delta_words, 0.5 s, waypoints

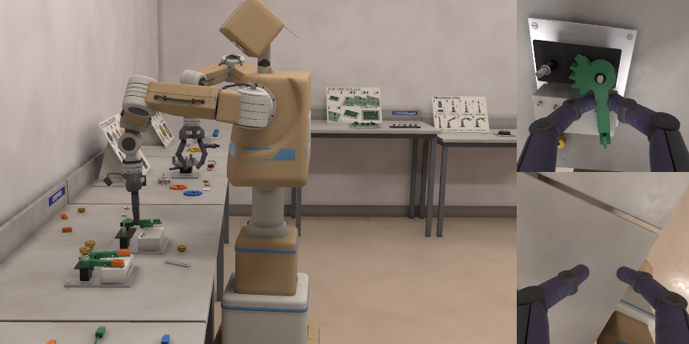R -237 440 2326, 0 100 0, 93 0 37, 28, tips 0 -23 146, 0 22 146. L -360 526 1895, 5 100 1, -16 0 99, 7, tips 0 11 146, 0 -13 146. Base. Camera 602, 0 20 98, 100 -1 0

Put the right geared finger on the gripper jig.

R right 0 open 1t500501500i500500500 L down 13 tipleft 2 close 7t500478488i500532481 B500500500
